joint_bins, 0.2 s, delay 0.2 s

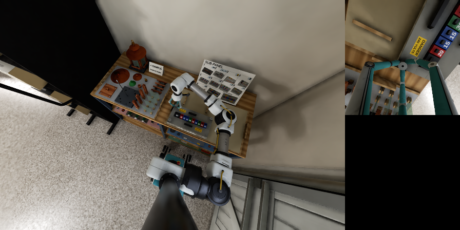R joints 86 3 -79 74 -100 98 76, 523 148 86, 0 1 -100, -99 11 0, 20, tips 0 -15 198, 15 7 198, -15 9 199. Torso joints 310. Base. Camera 91 17 990, 34 13 -93, 36 -93 0

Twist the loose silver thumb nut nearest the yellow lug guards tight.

128 129 128 131 127 127 138 33 128 128 128 127 128 127 128 128 128 128 128 128 128
